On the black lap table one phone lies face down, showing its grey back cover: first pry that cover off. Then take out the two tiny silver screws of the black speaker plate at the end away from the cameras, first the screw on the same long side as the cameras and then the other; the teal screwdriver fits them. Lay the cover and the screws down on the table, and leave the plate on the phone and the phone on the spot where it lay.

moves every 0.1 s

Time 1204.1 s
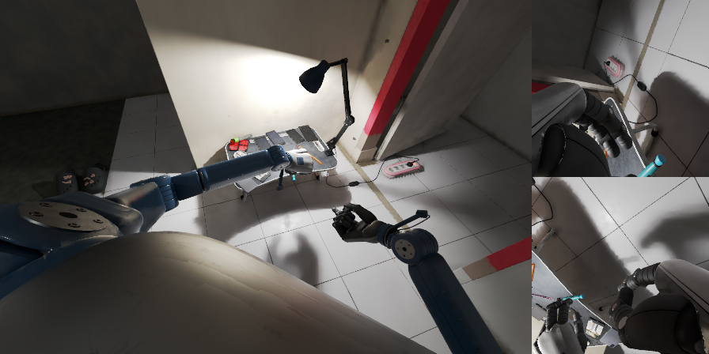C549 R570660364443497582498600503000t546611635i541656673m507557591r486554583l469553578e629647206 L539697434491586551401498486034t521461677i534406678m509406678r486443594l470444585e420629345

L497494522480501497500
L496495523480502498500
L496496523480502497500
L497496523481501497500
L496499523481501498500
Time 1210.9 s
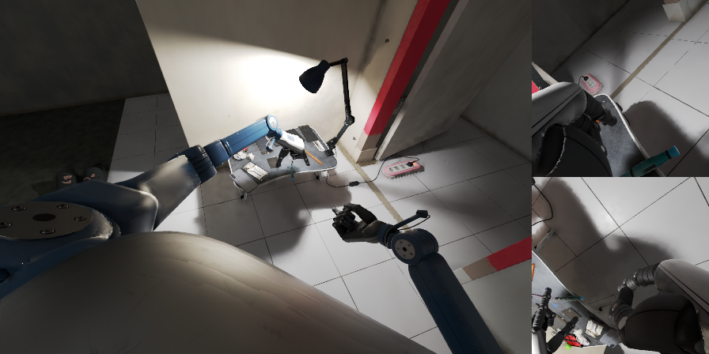C549 R569660364443497582498600503000t546611635i541656673m507557591r486554583l469553578e629647206 L537702449505600501400505495099t522515675i522351676m509438608r486443593l469444584e448615362

Li499500500
L499499500500502499500t500493501i500503501
L499500500500504498500t500489501i500507502
L499500501500505498500t500488501i500509502
L499501501500506498500t500489500i500510501
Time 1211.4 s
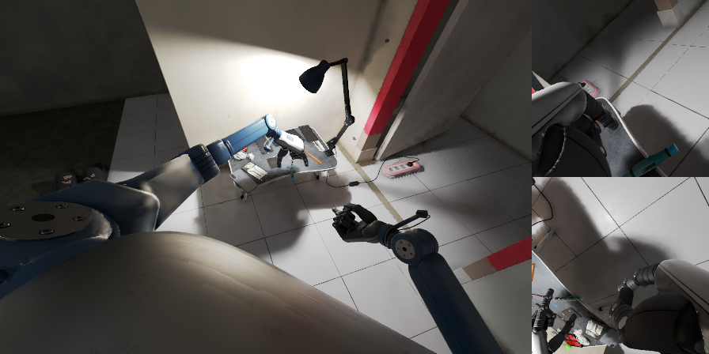C549 R569660364443497582498600503000t546611635i541656673m507557591r486554583l469553578e629647206 L537703450508600500400508501081t522502677i522361678m508439606r486443593l469444584e451615363

L499500501500505498500t499490500i499510500
Lt499490500i499509500
Lt500490500i500509500
Lt500489500i500510500
Lt500490500i500509500
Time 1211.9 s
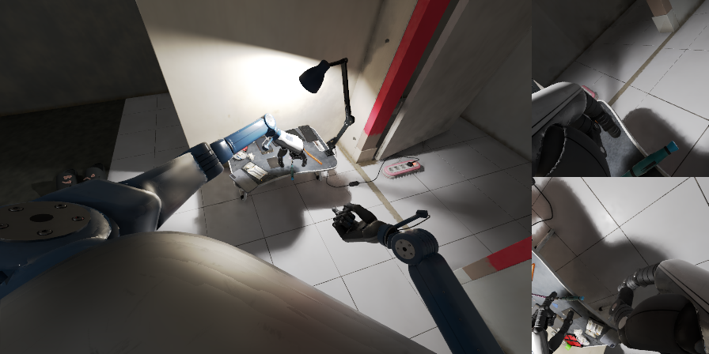C549 R569660364443497582498600503000t546611635i541656673m507557591r486554583l469553578e629647206 L536703450509600500401509504056t521485677i521378678m508439606r486443593l469444584e454614363

Lt500491496i500509499
Lt500491491i500510497
Lt501491484i500510491
Li501510485
Lt501497492i502509482
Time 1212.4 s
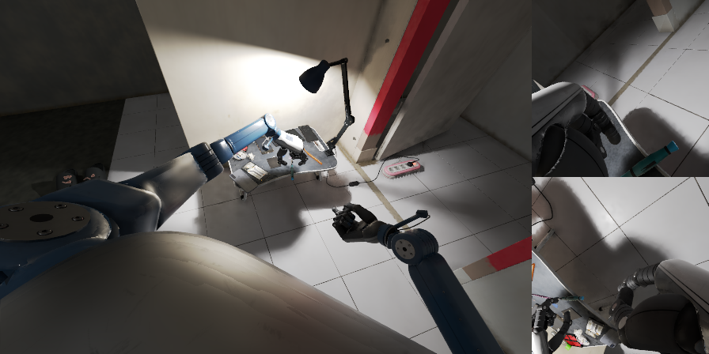C549 R569660364443497582498600503000t546611635i541656673m507557591r486554583l469553578e629647206 L536703450509600500400509504032t522471660i522396664m508439606r486443593l469444584e454614363

Lt501496494i502508489
Lt501493495i501508496
Lt501491497i501509500
Lt501492499i501506500
Lt500502500i501504498m500499499
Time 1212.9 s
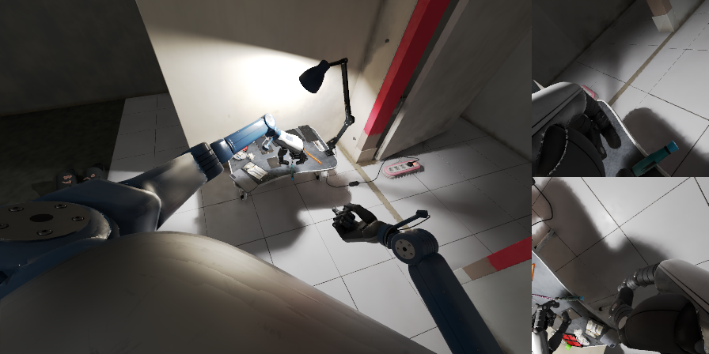C549 R569660364443497582498600503000t546611635i541656673m507557591r486554583l469553578e629647206 L536703450509600500400509504016t524460655i524407657m508439605r486443593l469444584e454614363

Lt500502499i500501499m500499500
L500502499t501498500i500501500
L500508498t500496499i500503499
L500513498t501489497i502511496m500500497r500500497l501500497
L499515499500499501500t500499500i499500500m500500501r500500501l501500500
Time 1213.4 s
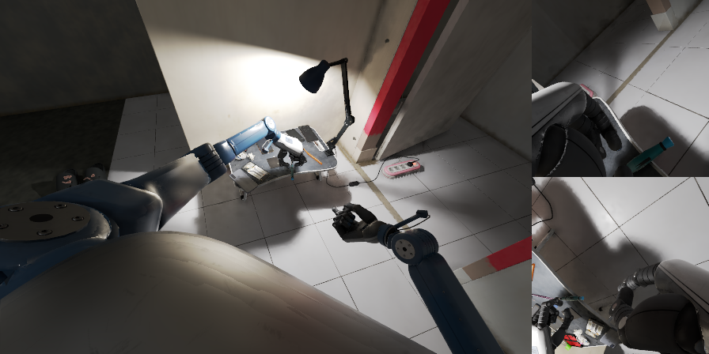C549 R569660364443497582498600503000t546611635i541656673m507557591r486554583l469553578e629647206 L536708450509600499400509504008t525455653i526414654m508438603r486443592l470444583e456614363

L500513499t501498500i500501500m500500501r499500500
L500510499t500503502i499495502m500500502r500500502l500500502
L500506499
hold
hold
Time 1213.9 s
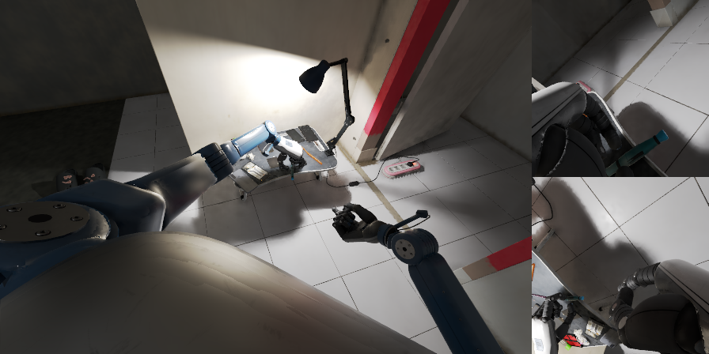C549 R569660364443497582498600503000t546611635i541656673m507557591r486554583l469553578e629647206 L536712450508600499400508503013t525458655i525409656m509439605r486443594l470444585e461614363

L499498499
hold
L499501499
L499505499501501499500
L500505499
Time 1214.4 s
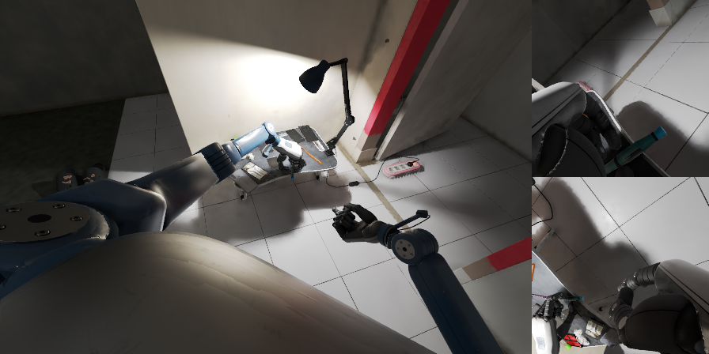C549 R569660364443497582498600503000t546611635i541656673m507557591r486554583l469553578e629647206 L536714450509600500401509504013t525458655i525409656m509439605r486443594l470444585e463614363

hold
hold
hold
hold
L499499498
hold
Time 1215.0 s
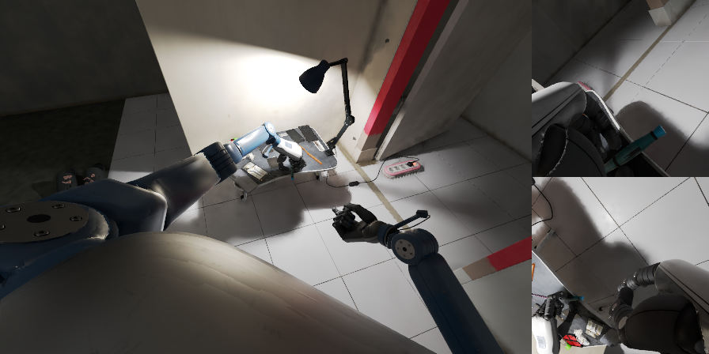C549 R569660364443497582498600503000t546611635i541656673m507557591r486554583l469553578e629647206 L536715450509600500401509505013t525458655i525409656m509439605r486443594l470444585e464613363

L498498497
hold
hold
hold
hold
hold
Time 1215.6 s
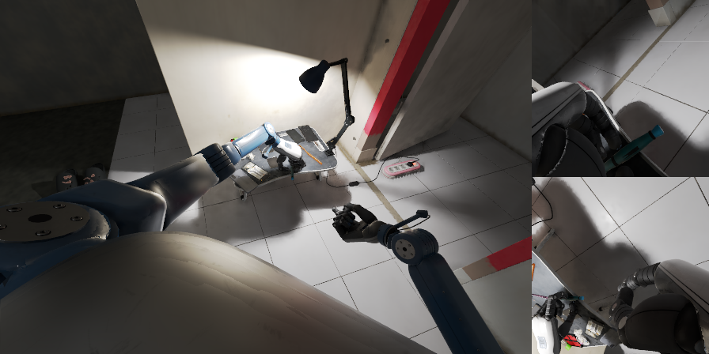C549 R569660364443497582498600503000t546611635i541656673m507557591r486554583l469553578e629647206 L536715449509600500401509504013t525458655i525409656m509439605r486443594l470444585e463614362

L500499499
L500500499
hold
L500499498
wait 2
Lt500495500i500502500
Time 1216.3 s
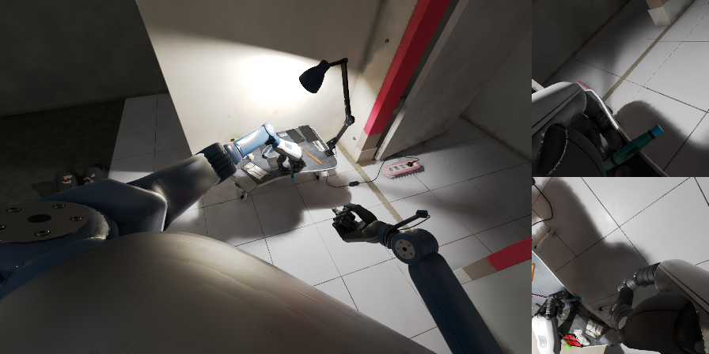C549 R569660364443497582498600503000t546611635i541656673m507557591r486554583l469553578e629647206 L536715449509600500401509505013t524458655i525409656m509439605r486443594l470444585e464614363

Lt500493500i500505500
hold
Li501505500
Li501505500
Lt500499500i501505500
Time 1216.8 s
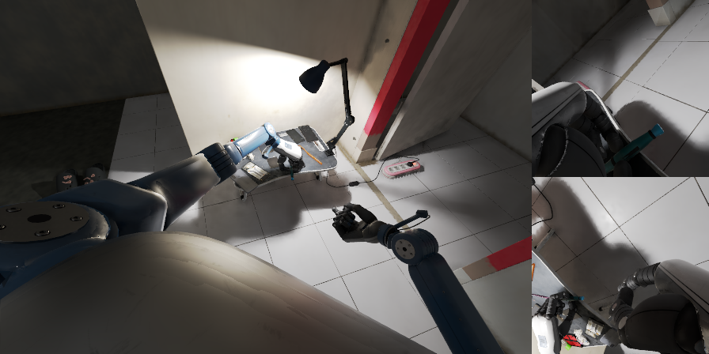C549 R569660364443497582498600503000t546611635i541656673m507557591r486554583l469553578e629647206 L536716449509600500401509505002t524451655i526416657m509439605r486443594l470444585e464614363

Lt500498500i500505500
Lt500501500i500501499
L499499499t500499499i500502498m500499499r500500498l500500499
L499500499t500498498i500503498m500500496r500500496l501500496
Lt500497499i500504499m500500495r500500496
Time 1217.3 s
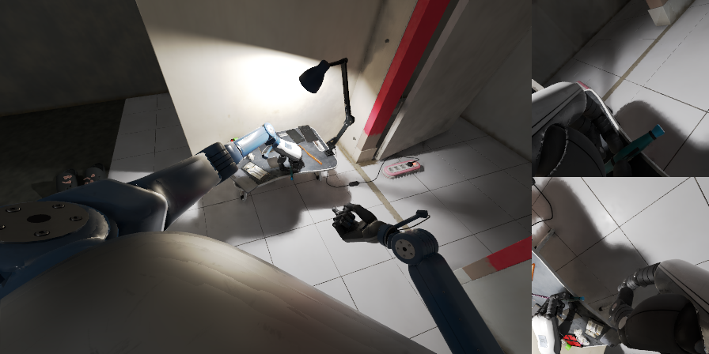C549 R569660364443497582498600503000t546611635i541656673m507557591r486554583l469553578e629647206 L536716450509600500401509504001t525451654i526418656m509438602r486443591l470444582e465613363

Lm500500495r500500496l501499496
Lm500500495r500500496l500499496
Lm500500496r499499496
Lm500499497l500499497
Lm500499498r499498498
hold
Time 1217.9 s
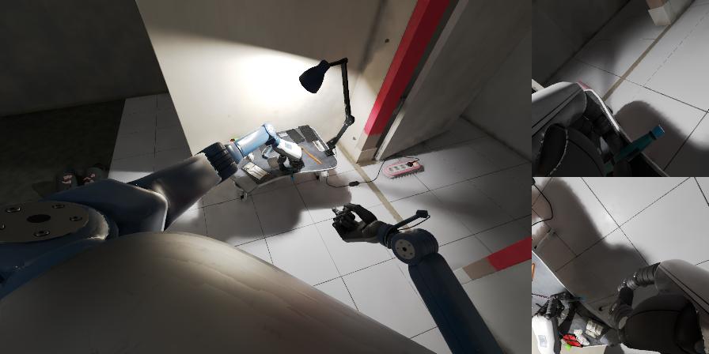C549 R569660364443497582498600503000t546611635i541656673m507557591r486554583l469553578e629647206 L536716450509600500401509505002t524451654i526418656m509437595r486442585l469442576e465613363

hold
L500496498
L500494498
L499492501
L499491504t500497499i500503499
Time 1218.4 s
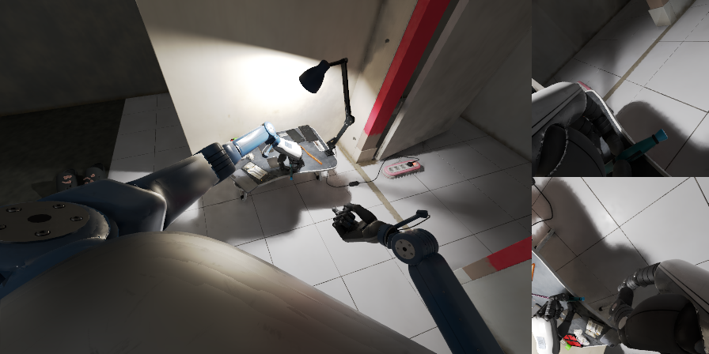C549 R569660364443497582498600503000t546611635i541656673m507557591r486554583l469553578e629647206 L536714450509600500401509504000t524450654i526419656m509437595r486441585l469442576e463614363

L500491506t501496499i501504498m500500499r500499499
L501493506t501495499m500500498r500499497l500499498
L500495503i501505498m500499497
L500496500t500495498m500499497r500499497l500499498
Lm500499497r500499497l500499498
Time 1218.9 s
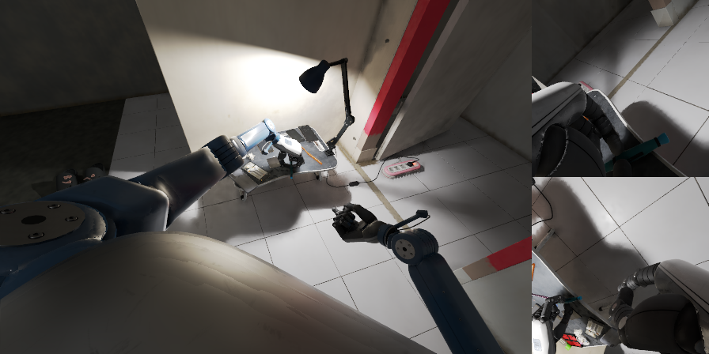C549 R569660364443497582498600503000t546611635i541656673m507557591r486554583l469553578e629647206 L536712453509600500401509504000t525449655i526420657m509436591r486440581l469441574e469609365

Lr500499498
hold
hold
L500496498
hold
hold
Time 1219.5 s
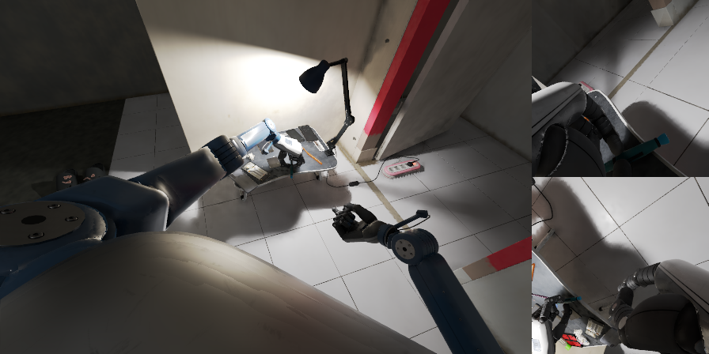C549 R569660364443497582498600503000t546611635i541656673m507557591r486554583l469553578e629647206 L536712453509600500401509505000t525449655i526420657m509436589r486440580l468440572e469609365

hold
L499495498500499500500
L499492498500497500500
L499491498500495500500
L500492498500494500500
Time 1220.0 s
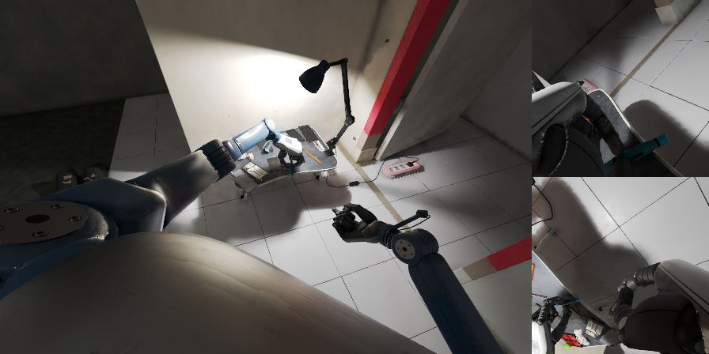C549 R569660364443497582498600503000t546611635i541656673m507557591r486554583l469553578e629647206 L536710453508600500400508500000t525449654i526420657m509436589r486440580l468440572e462612364

L501492499500492500500
L501493500500490499500
L500495500500490499500
L500496500501492499500
hold
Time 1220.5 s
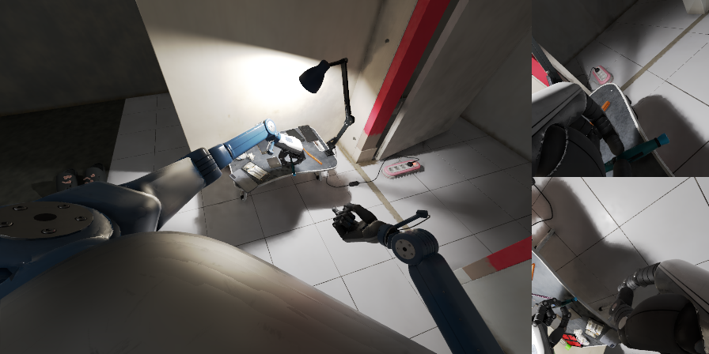C549 R569660364443497582498600503000t546611635i541656673m507557591r486554583l469553578e629647206 L537708453508600502402508484000t525449654i526420657m509436589r486440580l468440572e451617361

hold
hold
hold
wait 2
L501499500
hold
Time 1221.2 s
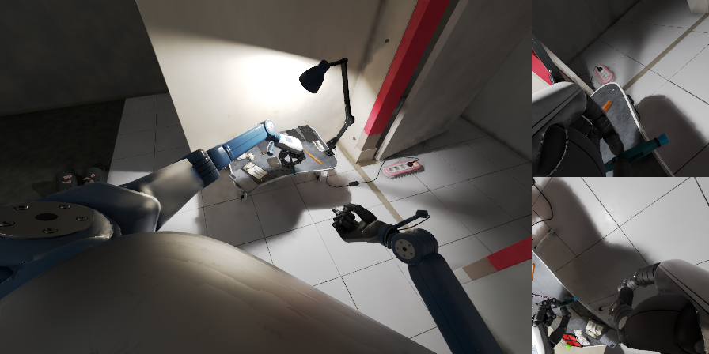C549 R569660364443497582498600503000t546611635i541656673m507557591r486554583l469553578e629647206 L537708454509600502402509484000t525449654i526420657m509436589r486440580l468440572e451618360

hold
hold
L500498500499496499500
L500499501499491499500
L501499502499486499500
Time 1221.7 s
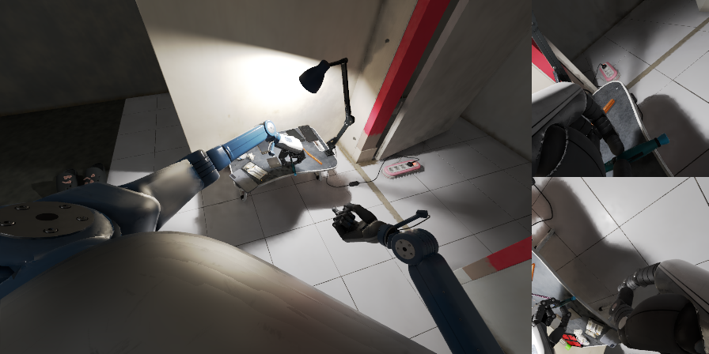C549 R569660364443497582498600503000t546611635i541656673m507557591r486554583l469553578e629647206 L537708454509600502403509477000t525449654i526420657m509436589r486440580l468440572e449619360

L502498503498483498500
L501498504498482498500
L501499504499482498500e488504496
L502499503499482497500e489503497
L502498503499482497500
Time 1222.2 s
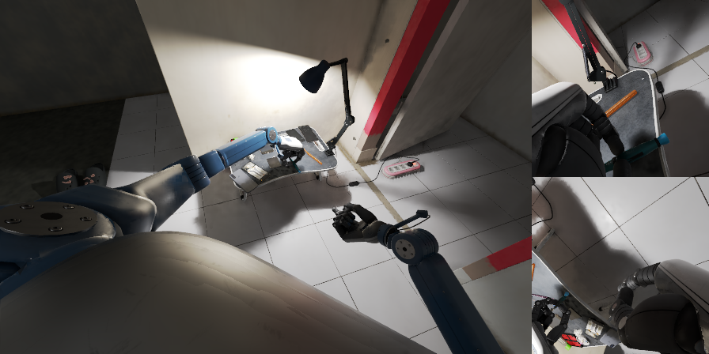C549 R570660364443497582498600503000t546611635i541656673m507557591r486554583l469553578e629647206 L538708456512599501416511447000t525449654i526420657m509436589r486440580l468440572e442621357

L502499503499482498500
L503500503499482498500
L502500503499482498500
L502501503499483498500
L503502503499483498500
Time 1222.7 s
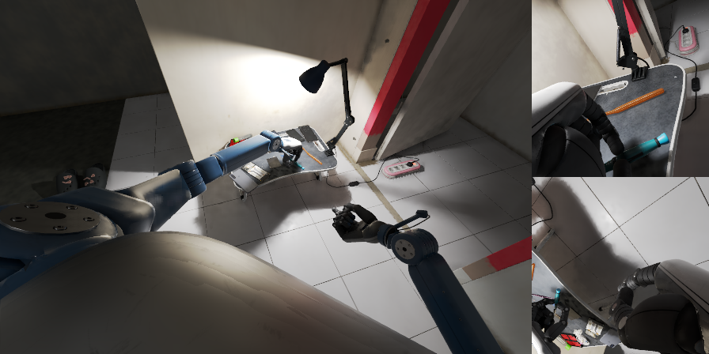C549 R569661364443497582498600503000t546611635i541656673m507557591r486554583l469553578e629647206 L539709459516599502439512422000t525449654i526420657m509436589r486440580l468440572e440625354

L503502503498482499500
L503502503499482499500
L502502504499482499500
L502503504499481499500
L502503504499482499500
